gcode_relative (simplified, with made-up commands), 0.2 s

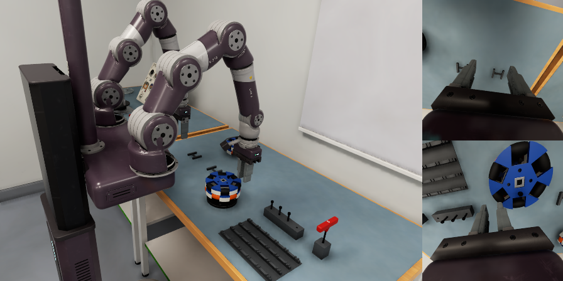R 402 -188 123, -2 0 -100, 1 100 0, 22. L 356 187 163, -1 0 -100, 1 100 0, 70. Base. Camera -246 -859 669, 54 73 -41, 81 -58 4

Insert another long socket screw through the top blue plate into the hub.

T1 G91 G1 X12.0 Y-49.8 Z1.3 A0.6 B-0.3 C0.1 S21.5
T2 G91 G1 X0.0 Y-0.4 Z0.1
